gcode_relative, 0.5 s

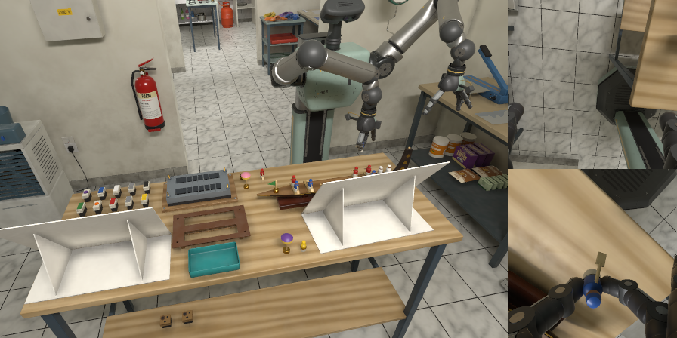R 365 44 107, 0 -1 -100, -69 73 -1, 12, tips 0 -15 144, 23 84 143, 0 14 146, -23 87 141. L 418 344 266, 0 0 -100, 0 -100 0, 126, tips 0 76 145, 23 -102 129, 0 -74 147, -23 -102 129. Base. Camera 1442 -633 850, -80 15 -58, 20 98 -3

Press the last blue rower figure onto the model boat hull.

T1 G91 G1 X16.6 Y-29.0 Z10.2 A0.1 B0.2 C21.0 S0.1
